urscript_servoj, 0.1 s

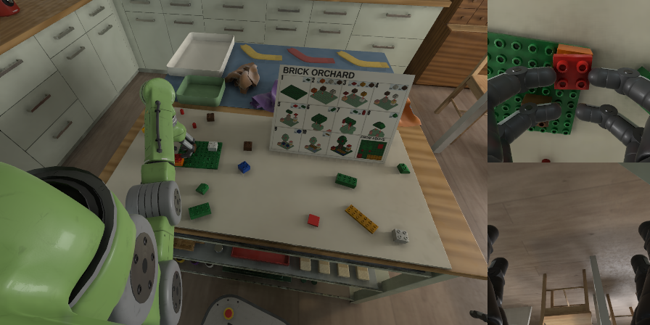R joints 52 -13 39 92 122 137 67, 306 -527 824, 3 -21 -98, 99 12 0, 126, tips 18 -74 147, 18 74 147, -18 74 147, -18 -74 147. L joints 32 0 76 34 55 -142 -41, 479 450 899, 0 0 -100, -44 90 0, 26, tips 19 23 130, 18 -18 130, -18 -14 130, -18 14 129. Torso joints 672. Base. Head 24 52. Camera 101 30 1511, 56 25 -79, 40 -92 0
servoj([0.9079, -0.2330, 0.6837, 1.6101, 2.1259, 2.3963, 1.1610]) # right
rq_move(0) # right
set_thumb([0.018, -0.074, 0.147]) # right
set_index([0.018, 0.074, 0.147]) # right
set_middle([-0.018, 0.074, 0.147]) # right
set_ring([-0.018, -0.074, 0.147]) # right
servoj([0.5671, -0.0008, 1.3227, 0.5916, 0.9657, -2.4720, -0.7211]) # left
rq_move(203) # left
set_thumb([0.019, 0.023, 0.130]) # left
set_index([0.018, -0.018, 0.130]) # left
set_middle([-0.018, -0.014, 0.130]) # left
set_ring([-0.018, 0.014, 0.129]) # left
set_torso([0.672])
set_base([0.000, 0.000, 0.0000])
set_head([0.4110, 0.9086])

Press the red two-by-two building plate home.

servoj([0.5670, -0.0002, 1.3374, 0.5825, 0.9749, -2.4836, -0.7124]) # left
rq_move(233) # left
set_thumb([0.019, 0.022, 0.130]) # left
set_index([0.018, -0.015, 0.130]) # left
set_base([0.000, 0.000, 0.0002])
set_head([0.4129, 0.9086])
